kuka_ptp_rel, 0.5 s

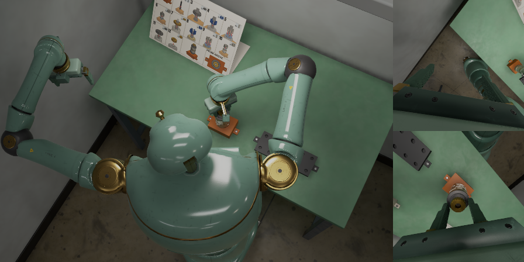R joints 104 20 -123 113 107 -69 85, 363 -77 1013, 0 0 -100, -43 90 0, 44. L joints 106 74 -82 103 153 -141 86, 394 419 1250, 0 0 -100, 0 -100 0, 110. Torso joints 448. Base. Camera -265 -117 2548, 34 8 -94, 0 -100 -9

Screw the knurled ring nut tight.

R: PTP_REL {A1 -5.15, A2 2.62, A3 5.94, A4 -0.33, A5 -0.44, A6 -7.27, A7 -57.66}
